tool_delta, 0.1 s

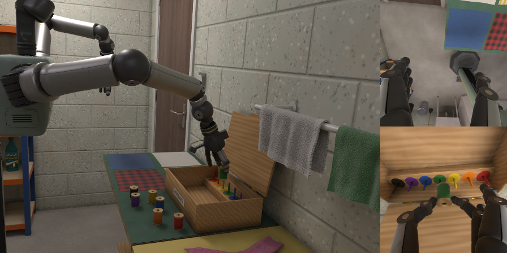R 145 382 1161, 40 91 14, -33 0 94, 26, tips 0 -22 145, 23 78 145, 0 22 146, -23 78 145. L -426 185 1710, 0 100 0, 33 0 -94, 126, tips 0 76 145, 23 -74 147, 0 -74 147, -23 -74 147. Base. Camera 527, 1 20 98, 100 -6 0

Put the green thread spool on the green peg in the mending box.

R486492509500499500486t500508498i500500500m500488497r500500500 L500500500 B500500500
